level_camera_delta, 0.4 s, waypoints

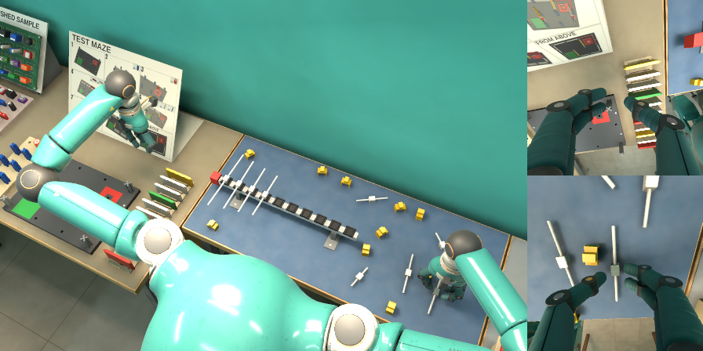R 372 1227 494, 0 100 0, 89 0 -46, 24, tips 0 -21 146, 12 20 147, -12 20 147. L -394 1092 880, -1 100 0, 73 1 -68, 24, tips 0 21 145, 12 -20 146, -12 -20 147. Base. Camera 1262, -4 82 57, 100 5 0

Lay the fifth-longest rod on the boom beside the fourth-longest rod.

R500516500500501500490t500505500i500494500m500495500 L500500500500500500501t500499500i500500500m500500500 B500500500
